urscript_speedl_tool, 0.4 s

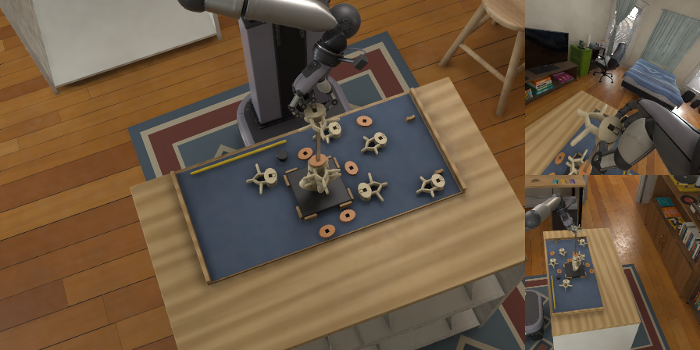R 15 1301 759, 16 88 -45, -94 1 -33, 26, tips 15 13 92, 13 66 92, 5 37 53, -9 36 47. Base. Camera 2475, -7 90 43, 100 7 0

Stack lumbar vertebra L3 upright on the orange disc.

speedl(in_tool([0.003, -0.009, 0.019, 0.02, 0.03, -0.01]), a=5)
rq_move(221)
set_thumb([0.000, 0.000, 0.000])
set_index([0.000, 0.000, 0.000])
set_middle([0.000, 0.000, 0.000])
set_ring([0.000, 0.000, 0.000])
set_base([0.000, 0.000, 0.000])
